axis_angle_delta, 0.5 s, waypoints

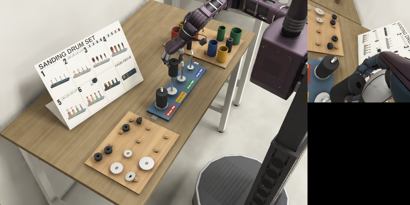R 418 142 189, 0 0 -100, 50 87 0, 34, tips 13 15 105, 20 61 106, 5 62 105, -8 36 49, -18 34 44. Base. Camera -213 974 1107, 44 -50 -74, -75 -66 0

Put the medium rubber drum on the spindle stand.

position: 0.0 0.0 -0.8; gripper: 1.9; thumb: 0.1 1.1 -0.2; index: -0.1 -0.8 -0.2; middle: 0.0 -0.4 -0.1; ring: 0.0 0.0 -0.1; little: 0.0 0.1 -0.1
base: 0.0 0.0 0.0
